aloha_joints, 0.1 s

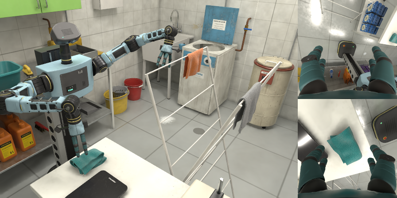R joints 109 57 -103 96 97 -87 -112, 518 -283 965, 10 0 -99, -87 49 -9, 107, tips 18 -62 131, 19 62 131, -19 62 131, -19 -62 131. L joints 143 57 -129 54 -52 111 -78, 468 449 1155, 3 -33 -94, 22 -92 33, 112, tips 19 66 131, 19 -66 131, -19 -66 131, -19 66 131. Torso joints 633. Camera 1311 -775 1701, -54 69 -48, 78 62 2
[2.492, 0.987, -2.253, 0.944, -0.904, 1.946, -1.363, 1.00, 0.019, 0.066, 0.131, 0.019, -0.066, 0.131, -0.019, -0.066, 0.131, -0.019, 0.066, 0.131, 1.899, 0.989, -1.797, 1.674, 1.690, -1.518, -1.962, 0.96, 0.018, -0.062, 0.131, 0.019, 0.062, 0.131, -0.019, 0.062, 0.131, -0.019, -0.062, 0.131, 0.633]

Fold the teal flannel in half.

[2.493, 0.989, -2.253, 0.946, -0.904, 1.944, -1.362, 1.00, 0.019, 0.066, 0.131, 0.019, -0.066, 0.131, -0.019, -0.066, 0.131, -0.019, 0.066, 0.131, 1.881, 0.999, -1.778, 1.677, 1.678, -1.520, -2.448, 0.96, 0.018, -0.062, 0.131, 0.019, 0.062, 0.131, -0.019, 0.062, 0.131, -0.019, -0.062, 0.131, 0.633]
